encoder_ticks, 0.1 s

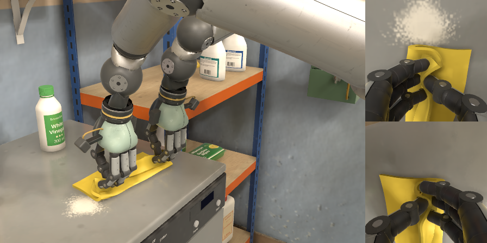R joints 111 -17 -119 66 -65 18 1, 591 132 890, 24 -2 -97, -96 9 -25, 2, tips 0 -6 142, 23 1 143, 0 14 147, -23 6 144. L joints -57 140 44 100 -54 10 -39, 612 287 891, 24 -2 -97, 97 -9 24, 2, tips 0 6 142, 23 -5 144, 0 -14 147, -23 -4 144. Torso joints 651. Camera 80 813 1293, 51 -78 -35, -83 -55 0
3311,1853,695,2801,1309,2250,2057,2,0,-6,142,23,1,143,0,14,147,-23,6,144,1402,3640,2546,3181,1434,2158,1608,2,0,6,142,23,-5,144,0,-14,147,-23,-4,144,651

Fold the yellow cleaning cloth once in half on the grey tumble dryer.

3311,1852,694,2797,1309,2251,2056,4,0,-13,144,23,12,146,0,13,146,-23,13,146,1401,3642,2546,3179,1434,2159,1608,3,0,13,144,23,-12,146,0,-12,146,-23,-12,146,651
